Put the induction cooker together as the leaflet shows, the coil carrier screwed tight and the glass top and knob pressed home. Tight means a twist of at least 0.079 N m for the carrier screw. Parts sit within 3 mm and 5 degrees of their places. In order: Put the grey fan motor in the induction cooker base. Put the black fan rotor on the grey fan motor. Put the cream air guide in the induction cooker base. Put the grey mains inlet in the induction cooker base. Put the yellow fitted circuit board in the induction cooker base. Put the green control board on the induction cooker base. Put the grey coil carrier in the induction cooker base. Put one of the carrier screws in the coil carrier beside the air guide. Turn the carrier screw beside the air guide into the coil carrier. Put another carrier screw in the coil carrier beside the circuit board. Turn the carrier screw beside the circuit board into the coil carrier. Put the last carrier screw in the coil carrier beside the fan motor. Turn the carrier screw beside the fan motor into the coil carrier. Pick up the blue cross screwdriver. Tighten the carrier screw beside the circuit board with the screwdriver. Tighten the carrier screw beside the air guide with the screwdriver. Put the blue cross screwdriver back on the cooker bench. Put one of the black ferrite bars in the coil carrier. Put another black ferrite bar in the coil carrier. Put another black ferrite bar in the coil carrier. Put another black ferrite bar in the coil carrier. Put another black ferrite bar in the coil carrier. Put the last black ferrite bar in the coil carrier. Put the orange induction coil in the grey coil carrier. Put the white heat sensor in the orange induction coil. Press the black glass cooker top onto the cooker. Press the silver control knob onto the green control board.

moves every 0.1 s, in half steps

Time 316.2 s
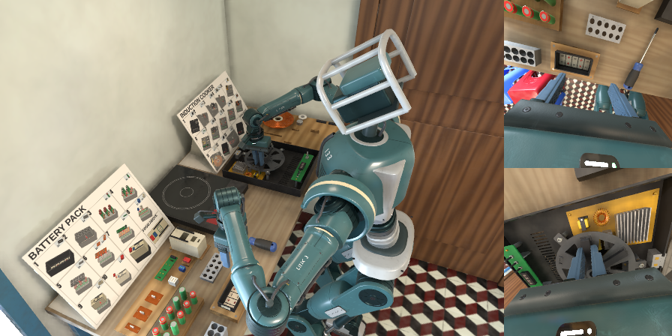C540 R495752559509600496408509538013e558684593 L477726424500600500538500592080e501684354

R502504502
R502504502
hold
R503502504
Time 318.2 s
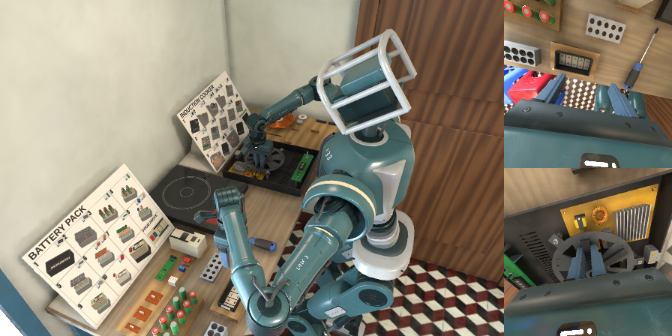C540 R496754559503600508408500538013e558684592 L477726424500600500538500592080e501684354

hold
R500500500500500500514
R500500500500500500506
hold
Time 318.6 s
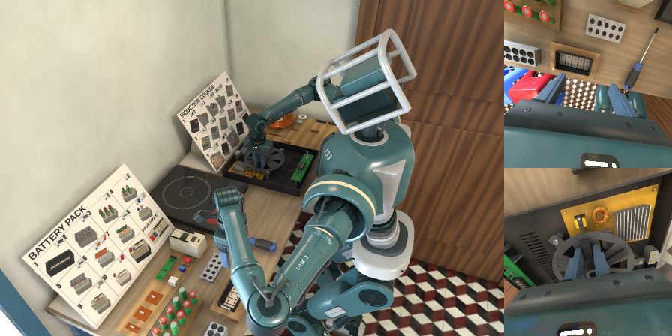C540 R496754559503600508408500538019e558684592 L477726424500600500538500592080e501684354

hold
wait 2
R502482502
R505466503500502500540
R515460517500510500540
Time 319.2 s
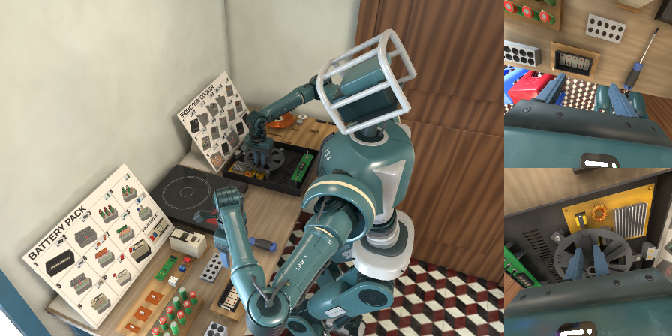C540 R496750560503600508408500539024e559683593 L477726424500600500538500592080e501684354

R533464537500520500540
R547478556498530500536
R558494569498536500500
R563502574498538500500e583494521
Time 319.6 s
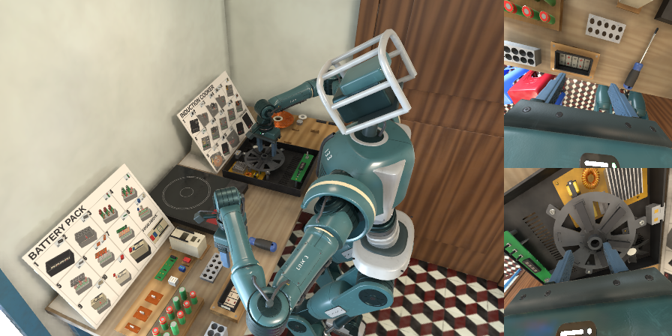C540 R506745571504600506418500557060e572681598 L477726424500600500538500592080e501684354

R563502574498538500500e582492515
R563500574498538500500
R563500574498538502500
R563500574498538502500
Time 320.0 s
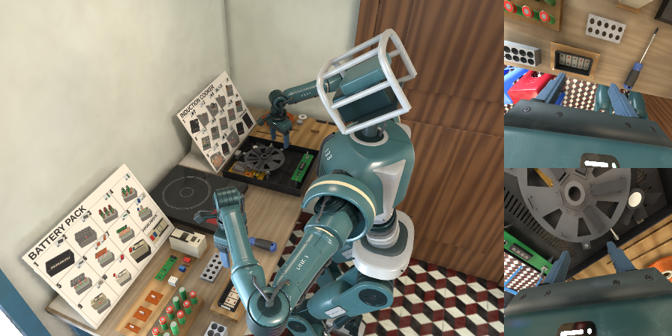C540 R519745587504600503438500578069e590680600 L477726424500600500538500592080e501684354

R563500574498538500500
R563500574500538500500
R563500576500538502500
R561500576500536502500
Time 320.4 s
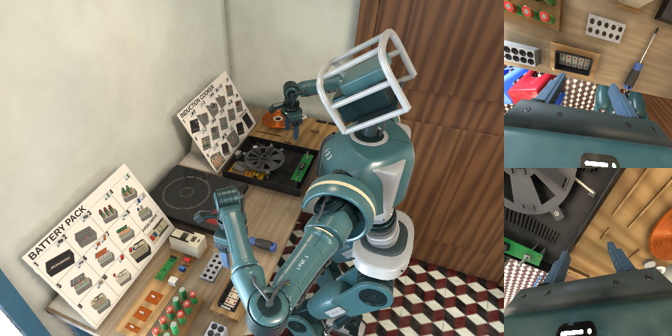C540 R533745604504600501463500593069e605680599 L477726424500600500538500592080e501684354

R561502574500536500500
R561502574500538502500
R563500576500538502500
R563498574500538502500
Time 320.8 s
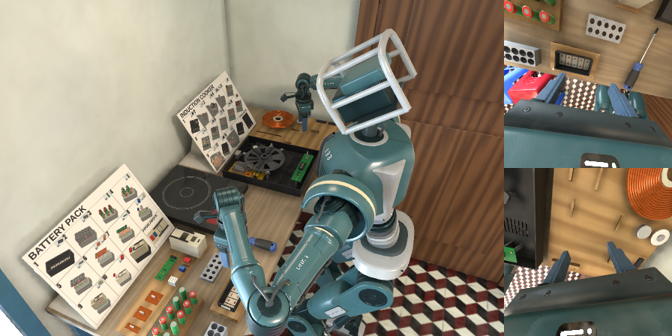C540 R546745620503600500491501600069e616680596 L477726424500600500538500592080e501684354

R561500574500538502500
R561500576500538502500
R561502574500536502500
R560506572502536502500
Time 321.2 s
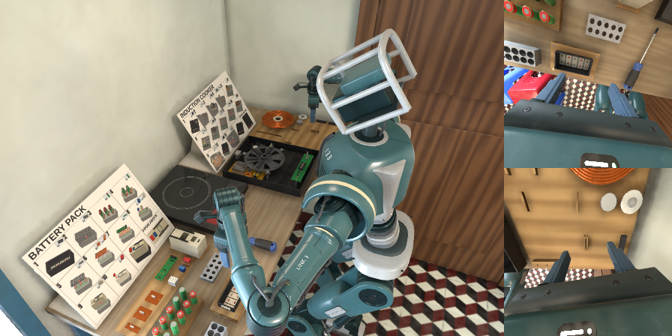C540 R560746637501600499520501598069e620679594 L477726424500600500538500592080e501684354

R555512565502534502500
R539532548500524500500
R524550530500514500500
R511550514
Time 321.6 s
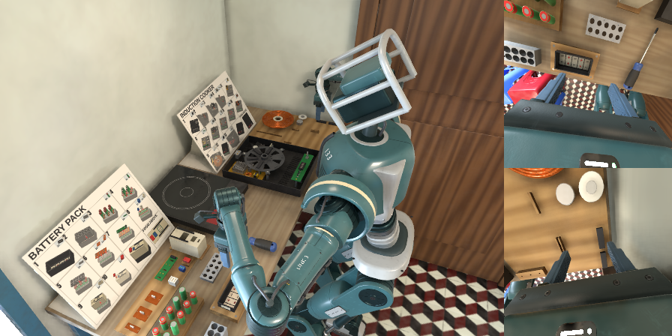C540 R568752648500600499538501592069e619680595 L477726424500600500538500592080e501684354

R503536504
R500520498
hold
hold
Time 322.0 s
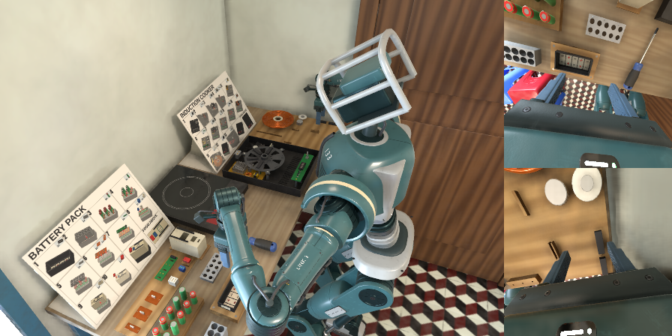C540 R569757648500600499538501592069e618680595 L477726424500600500538500592080e501684354

hold
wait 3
R500516502
R500532502
R498534500
